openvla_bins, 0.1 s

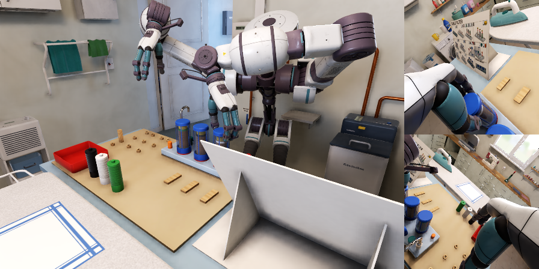R -199 -249 1005, 2 92 38, -38 36 -85, 119, tips 21 -13 152, 30 130 154, 6 130 155. L 66 -4 832, 1 92 38, -51 -32 80, 47, tips 20 -22 153, 30 -91 155, 6 -88 154. Base. Camera 479, -2 -92 -38

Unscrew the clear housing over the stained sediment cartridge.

128 128 128 128 128 128 255 128 128 128 128 128 128 128 128 128 128 127 127 128 121 125 69 128 128 128 128 128 128 128 128 128 128 128 128
